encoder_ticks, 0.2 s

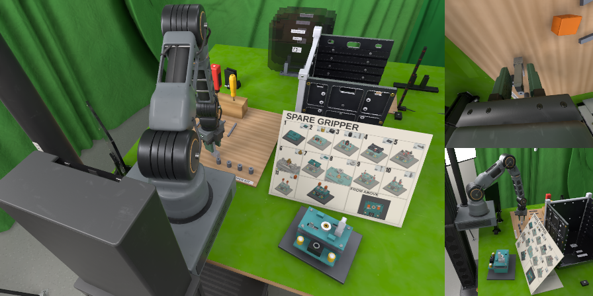R joints -13 50 119 -1 12 -57, 415 83 62, 0 0 -100, 94 -33 0, 30. Torso joints 592. Base. Camera -291 -300 851, 63 31 -71, 37 -93 -7
1898,2612,3398,2042,2185,1402,30,592,0,0,2048

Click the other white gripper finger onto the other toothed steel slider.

1898,2641,3385,2041,2167,1404,30,592,0,0,2048
